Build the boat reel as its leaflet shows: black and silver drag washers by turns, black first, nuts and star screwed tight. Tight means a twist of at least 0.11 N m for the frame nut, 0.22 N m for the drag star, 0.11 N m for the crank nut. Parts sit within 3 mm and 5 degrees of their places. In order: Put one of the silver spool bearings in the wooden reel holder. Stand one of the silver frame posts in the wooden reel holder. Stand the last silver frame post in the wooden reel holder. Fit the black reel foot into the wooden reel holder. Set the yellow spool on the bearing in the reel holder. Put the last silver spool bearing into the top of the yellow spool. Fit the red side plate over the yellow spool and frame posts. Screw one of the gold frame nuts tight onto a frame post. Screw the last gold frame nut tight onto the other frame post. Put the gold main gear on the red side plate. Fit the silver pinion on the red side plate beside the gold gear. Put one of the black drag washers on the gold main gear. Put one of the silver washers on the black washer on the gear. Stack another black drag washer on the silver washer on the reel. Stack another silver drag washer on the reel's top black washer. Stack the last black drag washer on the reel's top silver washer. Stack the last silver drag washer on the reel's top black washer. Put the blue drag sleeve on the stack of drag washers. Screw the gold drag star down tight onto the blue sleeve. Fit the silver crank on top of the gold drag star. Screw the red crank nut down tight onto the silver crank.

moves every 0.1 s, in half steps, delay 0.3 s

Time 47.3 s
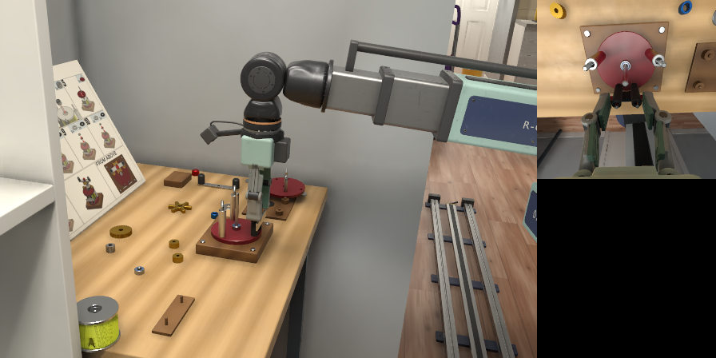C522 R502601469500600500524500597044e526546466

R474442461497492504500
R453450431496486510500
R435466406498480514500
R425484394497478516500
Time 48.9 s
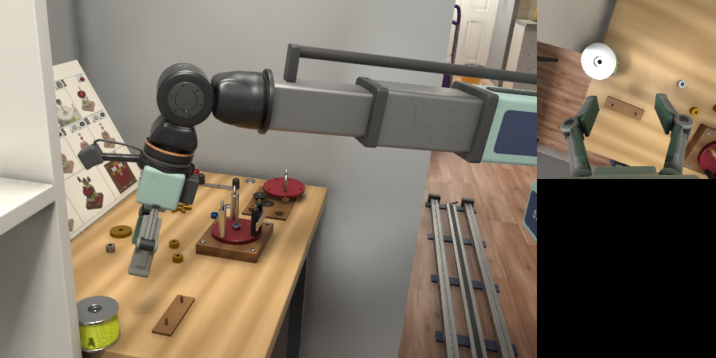C522 R460597413473596493481502598076e501543424

R487518480499496504500
hold
hold
hold
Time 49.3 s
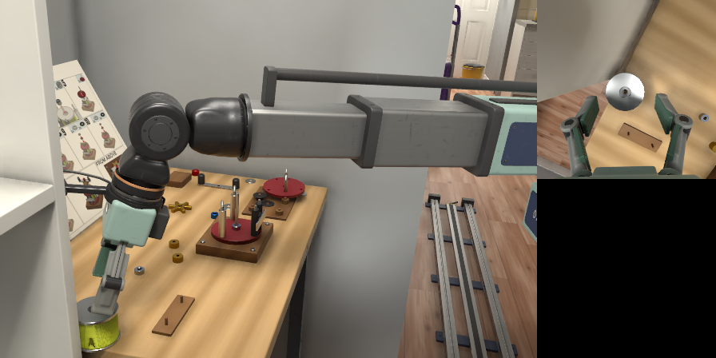C522 R452603403468594491473500596076e495550414

R500506500
R498516500500500502500
R498526500
R498532500
R500528500
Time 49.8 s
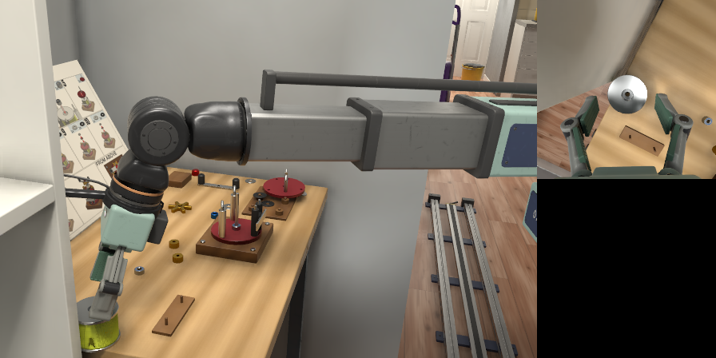C522 R452603402467594491473500596076e495551413

R500518500
R500508500
hold
R500502500500500500478
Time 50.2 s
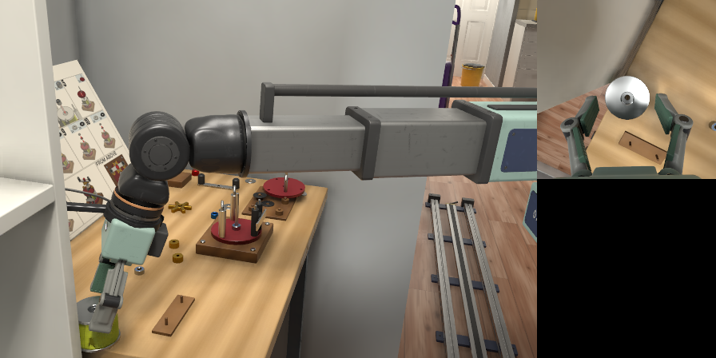C522 R451608402467594491473500596076e495555413

R500500500
hold
hold
hold
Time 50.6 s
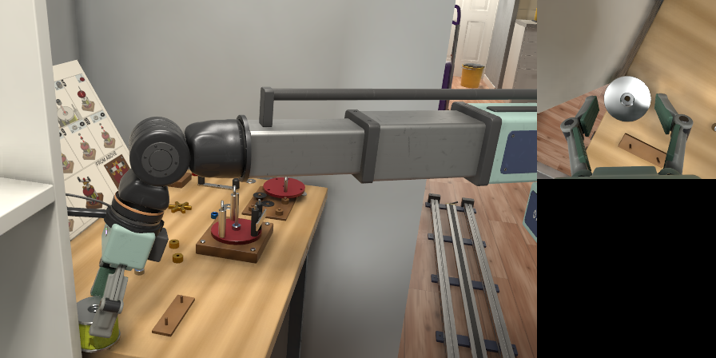C522 R451610402467594491473500596076e495556413

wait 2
R500500502500500500494
R502496502
R504486511500502500500
R512472522500504500500
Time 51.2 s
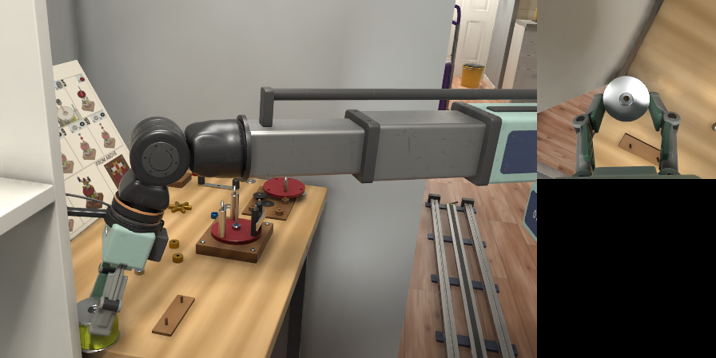C522 R452609402467594491473500596059e495556413

R528460549500508500500
R544452575500514498500
R557450593500518498500
R562448600500522498500
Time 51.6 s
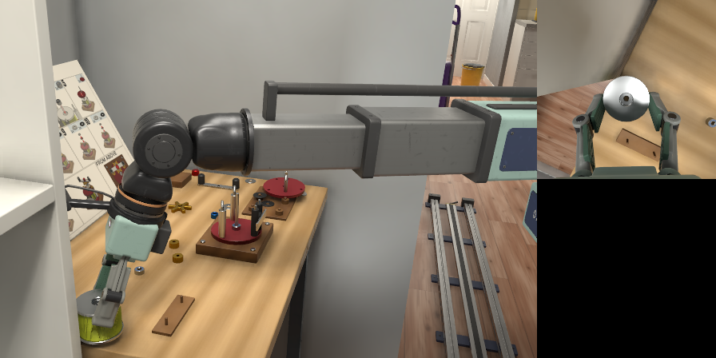C522 R453607404467594491474500597059e496554415

R563448602500524498500
R563446606500524498500
R565446607500526498500
R565450605502526500500
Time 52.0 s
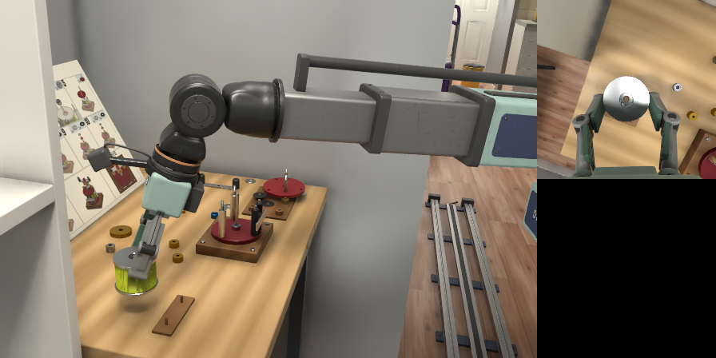C522 R463598420467594495485500599059e505547426

R565454605502526500500
R565456605502524500500
R567458607500524500500
R566462609500524500500
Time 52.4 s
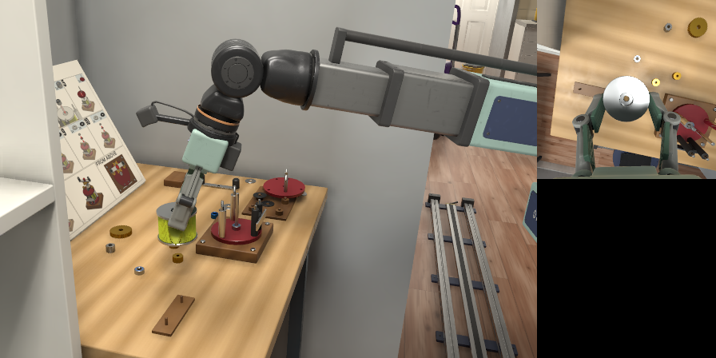C522 R474588439467594500501500600059e516539439

R564474609500524500500
R558486601502520500500
R544506575502514500500
R527520545502508500500
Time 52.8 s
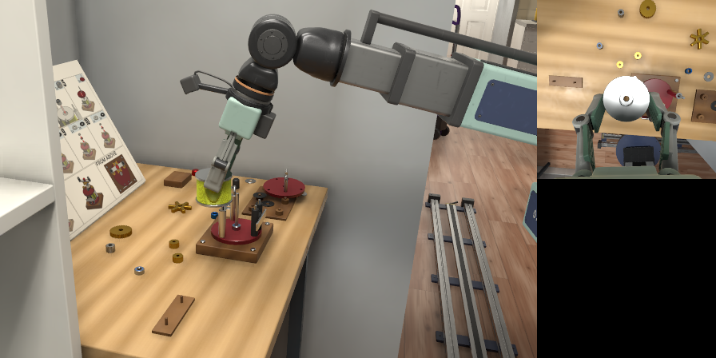C522 R486581458467594505515500599059e528533453

R511520518
hold
R502502500
hold
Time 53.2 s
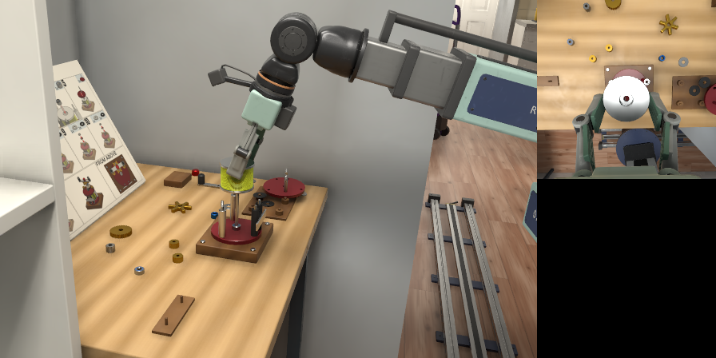C522 R494582470467594508523500597059e537533463

hold
R500500500
R500502502500500502500
R498506502
R500510502
R500512500
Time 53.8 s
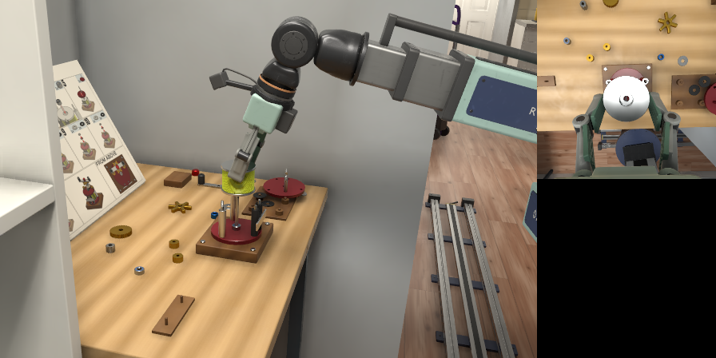C522 R494583470467594508524500597059e537534463

R500512500
R500512500
R500512500
R502514500
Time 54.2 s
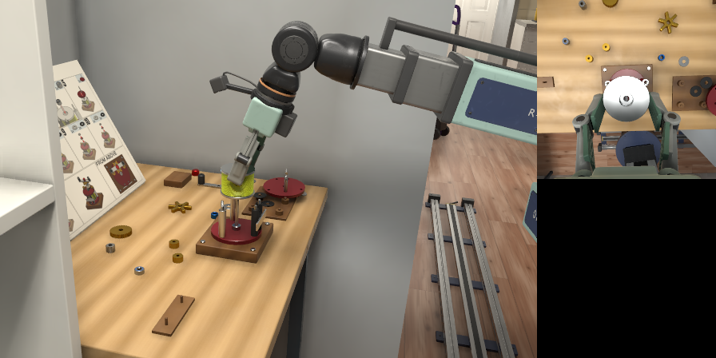C522 R494585471466594508524500597059e537536463

R502514500
R502512500
R500512500
R500512500
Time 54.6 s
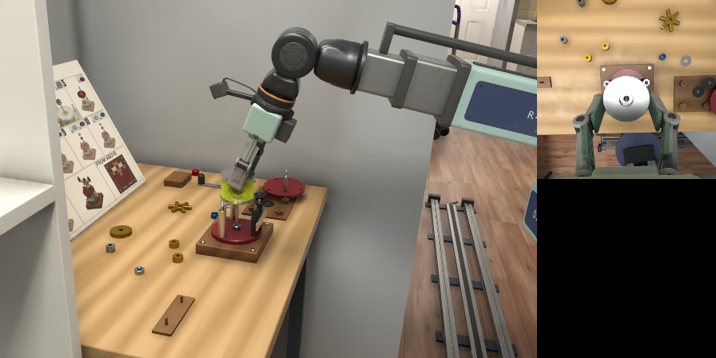C522 R494588471467594508524500597059e537538463

R500512500
R500512500
R502514500
R502514500
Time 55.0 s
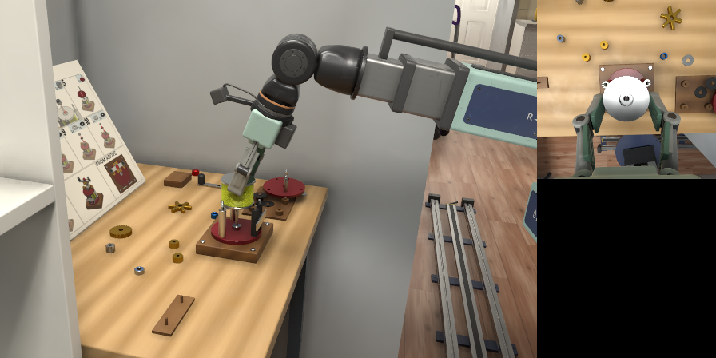C522 R494590471467594508524500597059e538540463

R500514500
R500512498
R500514498
R500514498
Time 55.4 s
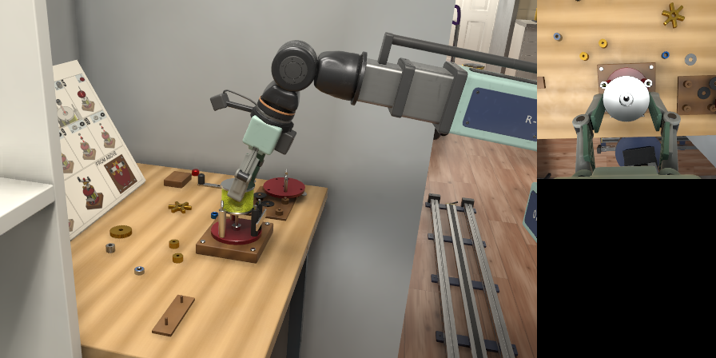C522 R494593471466594508524500597059e538542464

R500514498
R500512498
R502510498
R502510500
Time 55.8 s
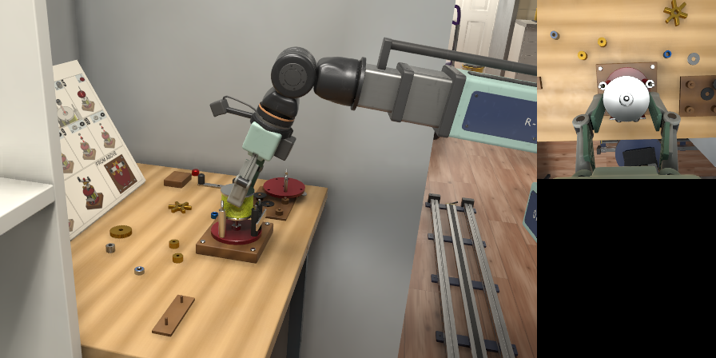C522 R494595471466594508524500597059e538545463

R500512500
R500514500
R500514500
R500514498
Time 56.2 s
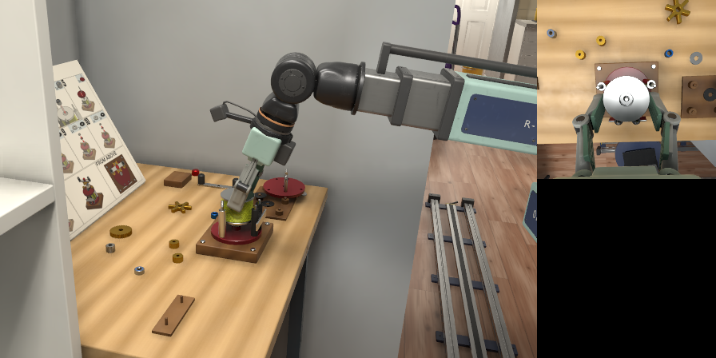C522 R494597471466594508524500597059e538546463

R500512498
R500512498
R500512500
R502510500
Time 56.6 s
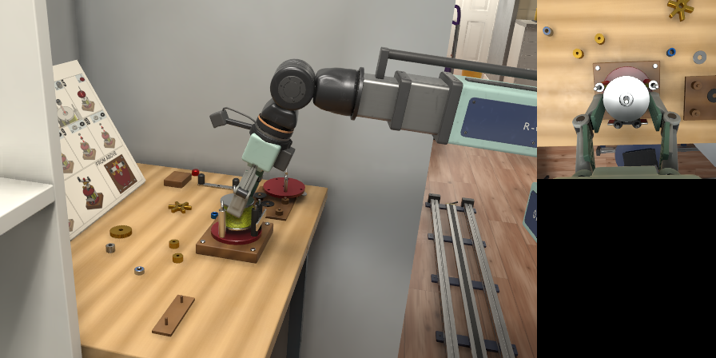C522 R494600471467594508524500597059e538548463

R500508500
hold
R500504498
hold
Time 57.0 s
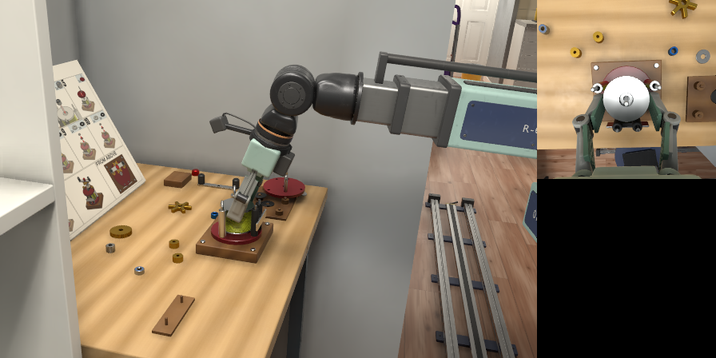C522 R494602471466594508524500597059e538550463

hold
R500500500
hold
hold
hold
R500500500500500500514
R500500500500500500507
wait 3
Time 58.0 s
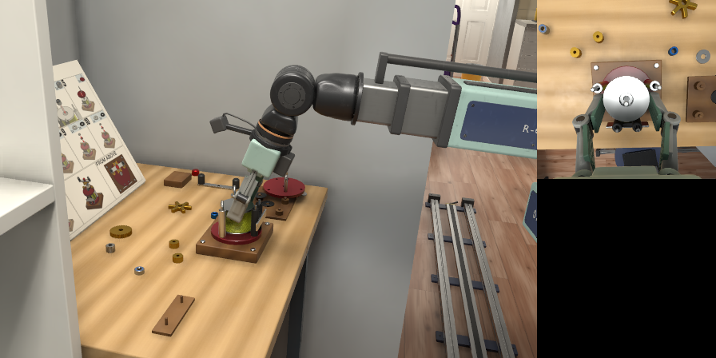C522 R494602471466594508524500597061e538550463

hold
R500492500
R502470500
R496446497500500498500
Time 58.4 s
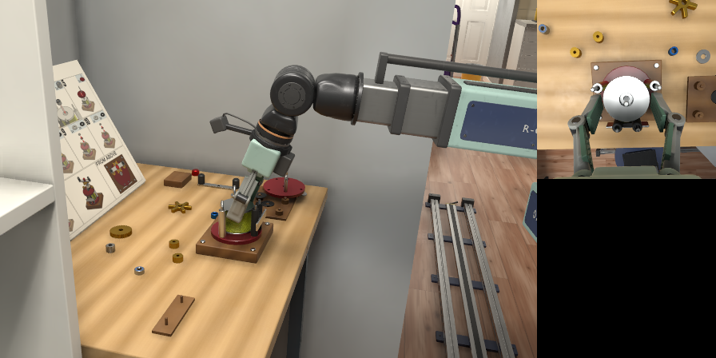C522 R494602471466594508524500597066e538550463

R480428486499498496500
R456432470498496489462
R426460449499492482500
R404492433498490477500
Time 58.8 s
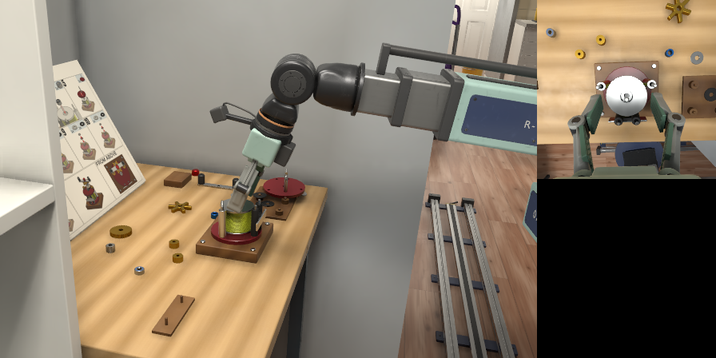C522 R494596470467594508524500597066e538546463

R394524423499488473500
R394542423497488473500
R395558425497486473500
R400568430494486475500
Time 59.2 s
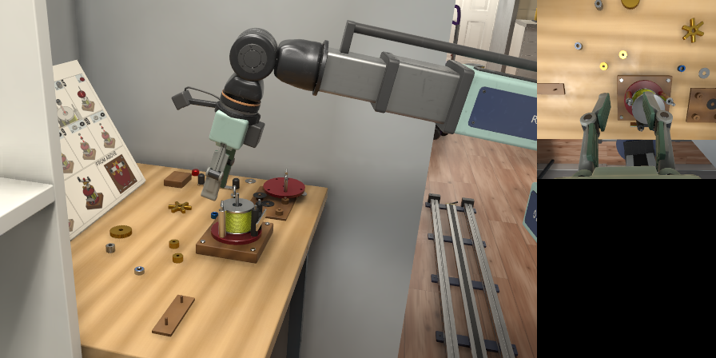C522 R481590461477597506519499598033e522538458

R414576436494488477500
R434574448495490481500
R457564464498494487500
R477546482
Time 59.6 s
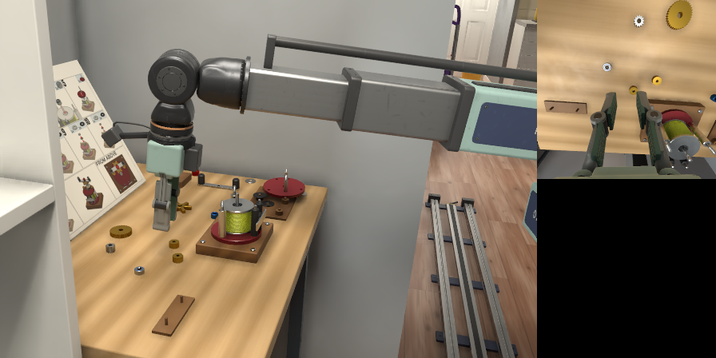C522 R462600449493600502511499599028e494544449

R491526492498500498500
R496510497498500500500
hold
hold
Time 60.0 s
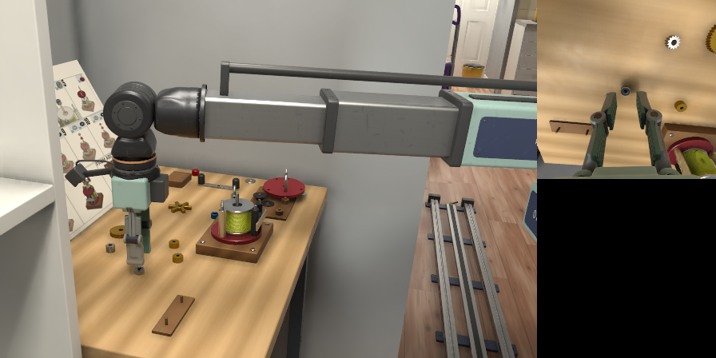C522 R455611443501600501507499600028e479554443

R502506500
R502514498
R502522498
R500524498
R500520500
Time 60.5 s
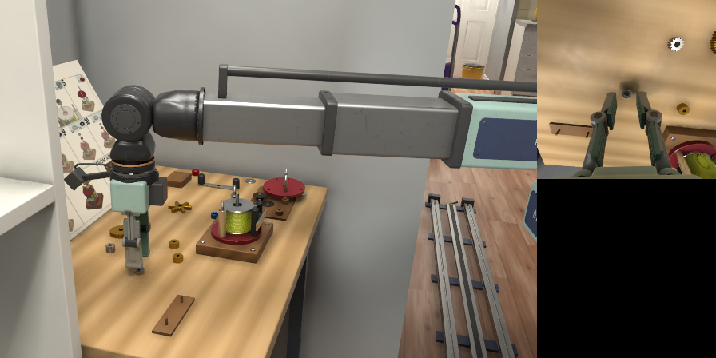C522 R455611443501600500507500600028e479555444

R500514500
hold
hold
R500502500500500500483
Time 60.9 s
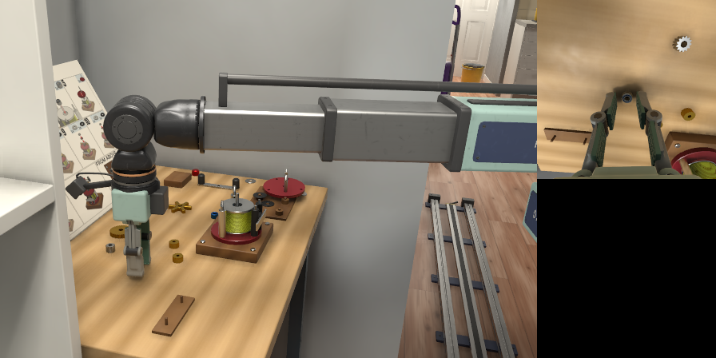C522 R455615442501600500507500600028e479558444

hold
hold
hold
hold
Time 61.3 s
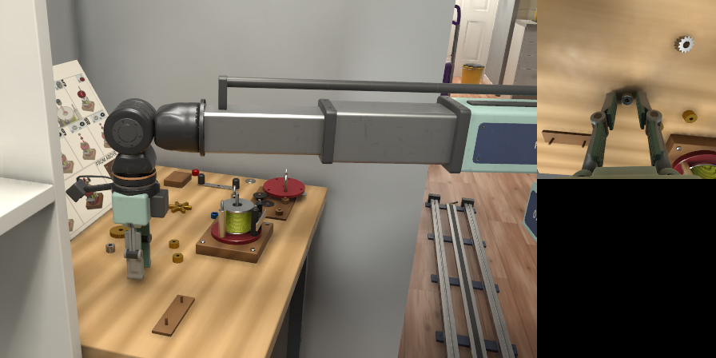C522 R455616442500600500507500600027e479559444

R500498500500500500495
R502496500500500500504
R508486503
R514472511500502500500
R532456526500504500500
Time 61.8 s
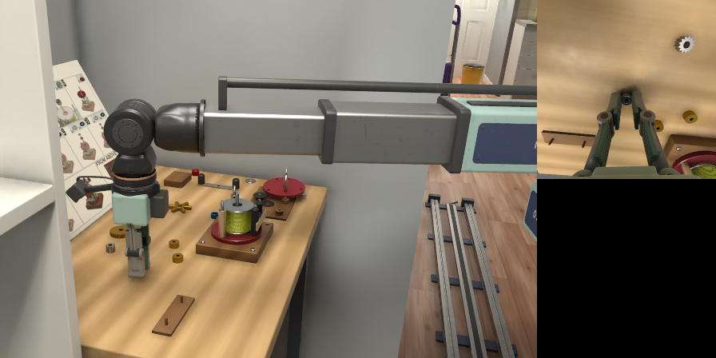C522 R455616442500600500507500600015e479559444

R550444541500506500500
R568434554500508500500
R577430562500510500500
R578430564500512500500
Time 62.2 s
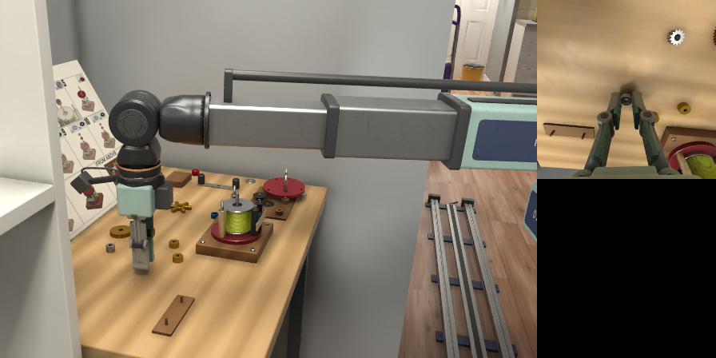C522 R457612444500600500508500600015e482555445

R578432564500512498500
R578436564500512498500
R580442565500512498500
R582454563502510500500
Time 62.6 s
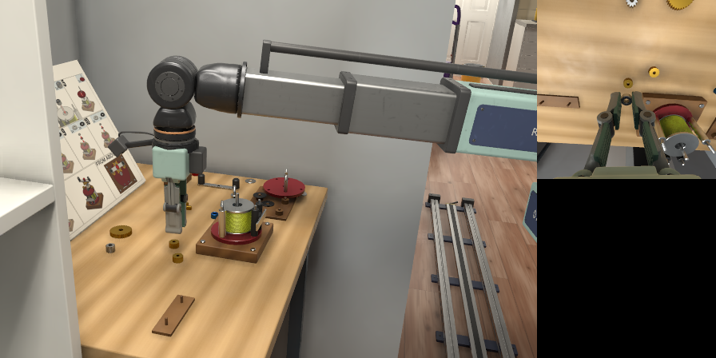C522 R472598456500600500515500599015e498542456

R577472558502510500500
R558496542
R532516528
R512518512
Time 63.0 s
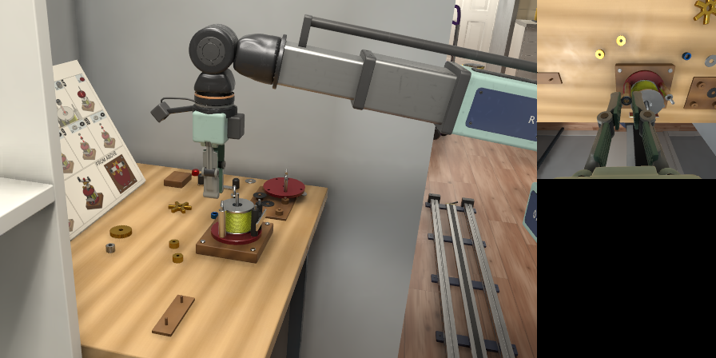C522 R484589465500600500521500598015e509536464

hold
hold
hold
hold
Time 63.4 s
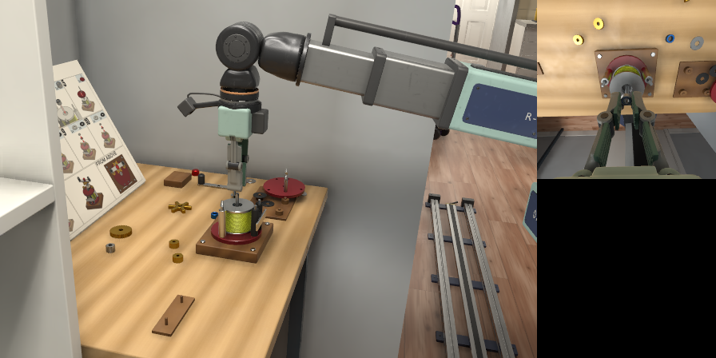C522 R492590471500600500523500597015e516537468

R500502498498502498500
R502502498499502494500
R502506498
R500508500
R500512500
R500512500
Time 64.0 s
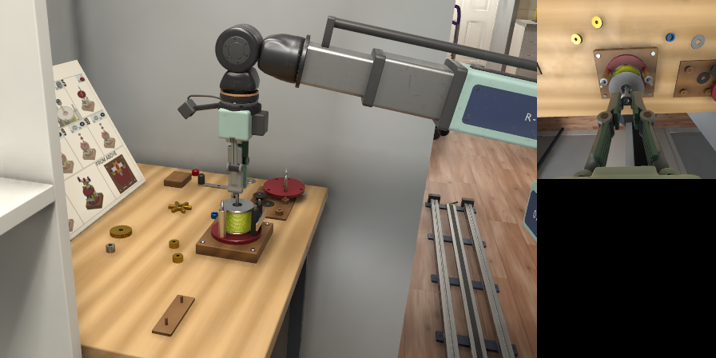C522 R492591471502600500524500597015e516537468

R502512500
R502514500
R502514498
R502514498
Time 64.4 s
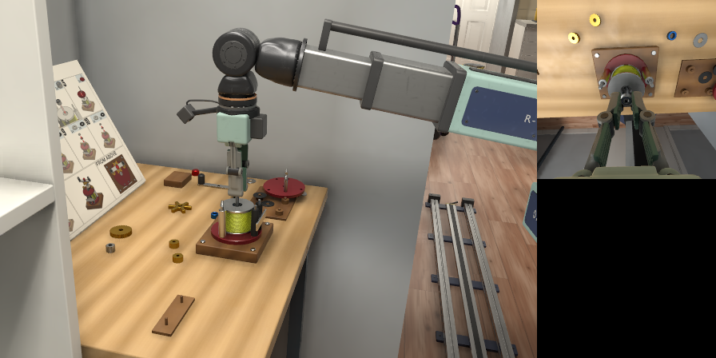C522 R492592471503600500524499597015e515539468

R502514498
R502514498
R502514498
R502514500
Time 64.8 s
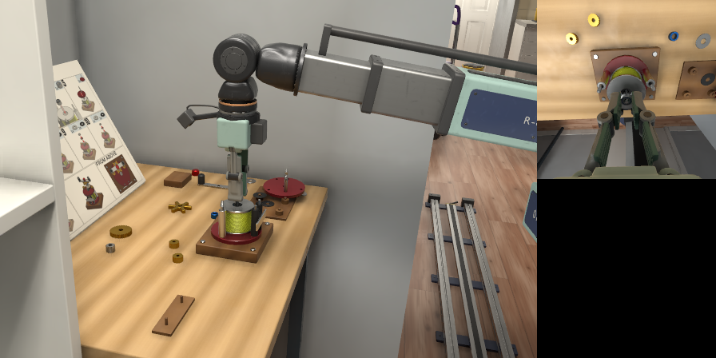C522 R492595471503600500524499597015e515541468

R502510500
R502506498
hold
R502502498
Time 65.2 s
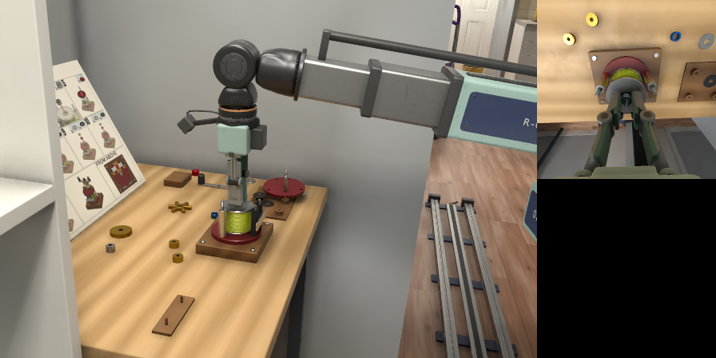C522 R492597471503600500524499597015e515543468

hold
hold
R500500500500500500500
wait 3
R500500500500500500514
R500500500500500500506
hold
hold
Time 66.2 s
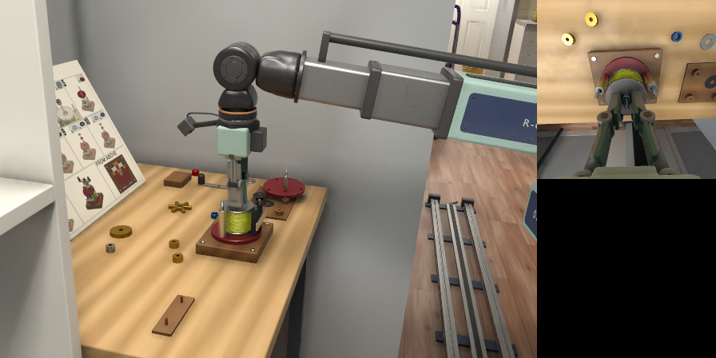C522 R492598471503600500524499597015e515543468

R500492500
R500474498498500500500
R507454509498498500505
R519440534500496500500
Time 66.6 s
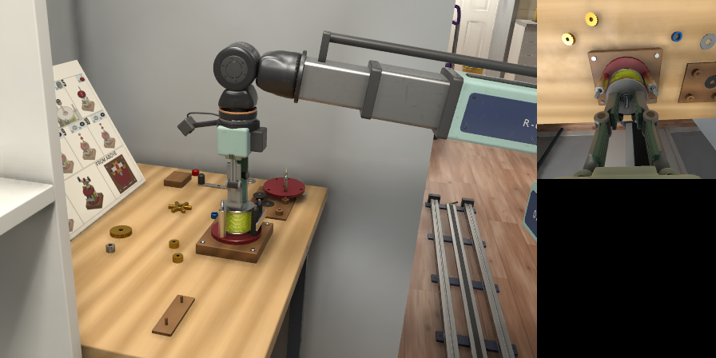C522 R492598471503600500524499597021e515543468

R533444565504494499500
R545462591506492499500
R551484606506492501500
R553500615506490501500
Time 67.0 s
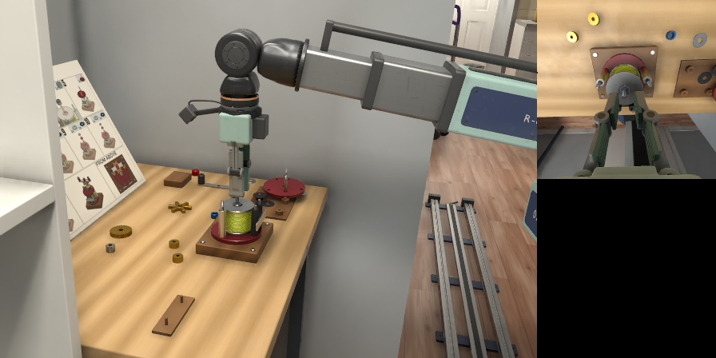C522 R493591473503600499523500597024e516538470

R553510617506490501500
R553520617506490499500
R552526612506490499500
R549534604506492499500
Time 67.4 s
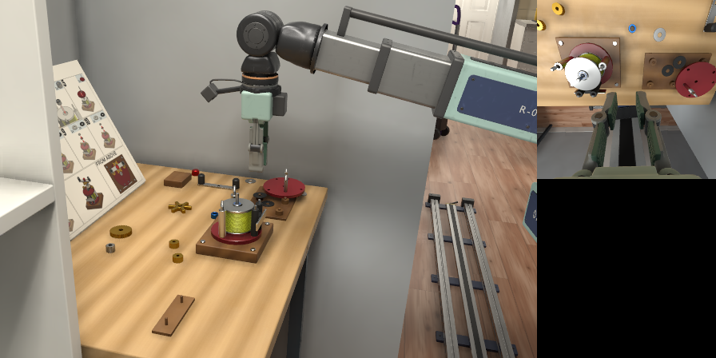C522 R502586490502600503519497598026e524534483

R542536588506492501500
R530536564
R519528540
R509516520
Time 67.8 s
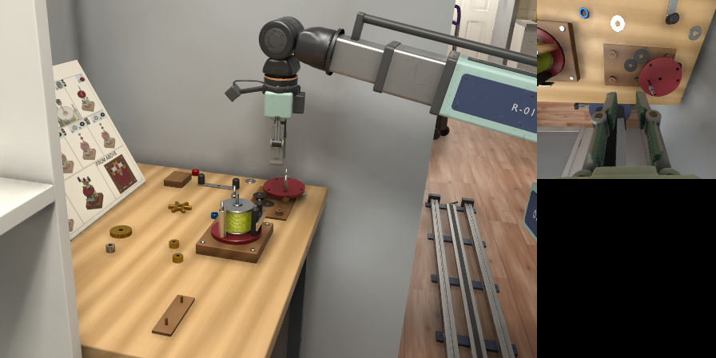C522 R512590510502600506512494599026e533537498

R503508507502500498500
R500502502
hold
hold
